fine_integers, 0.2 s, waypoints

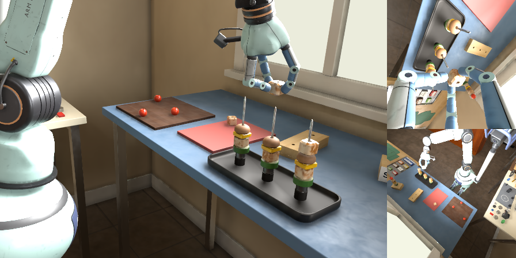R 439 -224 230, 37 7 -92, 91 16 38, 26, tips 0 -16 133, 20 12 147, -21 12 148. Base. Camera -32 -816 405, 41 84 -35, 90 -43 3
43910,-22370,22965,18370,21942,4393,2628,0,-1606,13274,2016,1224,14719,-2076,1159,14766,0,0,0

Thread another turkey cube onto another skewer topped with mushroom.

43812,-22977,22765,18356,21909,4338,1095,0,-1654,13234,1274,1172,14502,-1297,1078,14544,-3,-1,0
